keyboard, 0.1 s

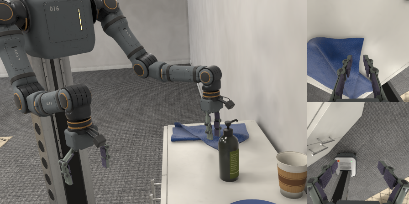R -221 450 801, 0 100 0, -74 0 -67, 106. L 190 507 1153, 1 100 -4, -77 -2 -64, 32. Camera 565, -3 30 95, 100 8 0

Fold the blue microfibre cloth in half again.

L> d6 s10 e2
